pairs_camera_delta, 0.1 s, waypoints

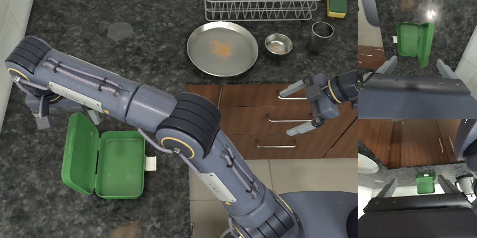R 294 -19 983, -67 37 64, 2 87 -49, 110. L -252 2 862, 7 49 87, -100 5 6, 107. Camera 1055, 0 -49 -87

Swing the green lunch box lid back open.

done
